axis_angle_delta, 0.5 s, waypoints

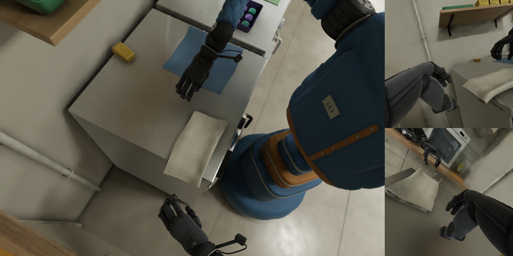R 488 -291 905, 21 13 -97, 81 53 24, 44, tips 17 17 124, 26 76 125, 6 77 124, -15 77 121. L 645 62 901, -5 -66 -75, -61 61 -50, 44, tips 17 -17 123, 26 -77 125, 6 -77 124, -15 -77 121. Camera 694 107 1618, -21 -34 -92, -94 32 9

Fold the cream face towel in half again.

right gripper: 4.4; thumb: 0.0 0.0 0.0; index: 0.0 0.0 0.0; middle: 0.0 0.0 0.0; ring: 0.0 0.0 0.0
left position: -2.1 -3.7 3.4; rotation: -0.58 0.78 0.23 29.6; gripper: 4.4; thumb: 0.0 0.0 0.0; index: 0.0 0.0 0.0; middle: 0.0 0.0 0.0; ring: 0.0 0.0 0.0
